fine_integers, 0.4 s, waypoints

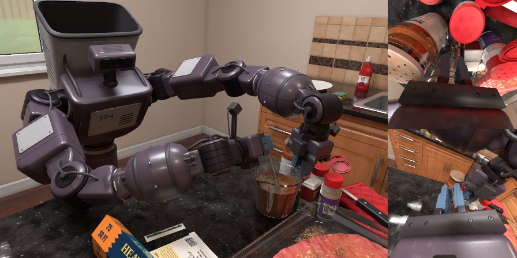R 813 140 1085, 2 100 -9, 86 3 51, 11. L 891 207 1018, -13 -1 -99, 96 -26 -12, 13. Camera 1211 -443 1397, -70 60 -38, 65 76 2
81340,13972,108467,-9649,-16693,-15449,1087,89102,20666,101795,-24281,-18680,1608,1325

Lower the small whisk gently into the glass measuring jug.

81624,13993,106867,-9647,-16693,-15445,846,89090,20706,101871,-24159,-18820,1602,1096
